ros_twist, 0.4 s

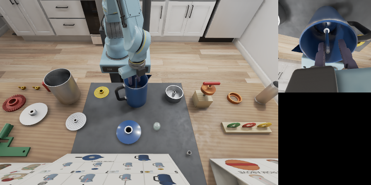R 408 131 154, 1 0 -100, 49 -87 0, 30. Camera 844 136 615, -61 1 -79, 0 100 1

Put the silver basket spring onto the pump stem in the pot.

twist: {linear: {x: 0.064, y: 0.055, z: 0.097}, angular: {x: 0.00, y: 0.00, z: 0.00}}
gripper: {position: 0.030}
